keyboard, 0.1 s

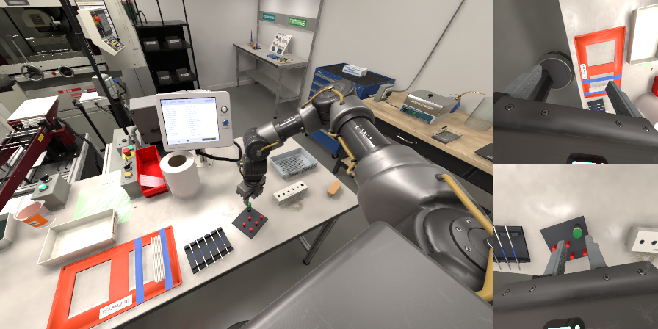R 12 617 448, -6 100 6, 70 0 71, 32. L -535 372 28, 1 100 1, -2 -1 100, 110. Base. Camera 720, 0 69 73, 100 0 0

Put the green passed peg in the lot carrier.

R> f6 w1
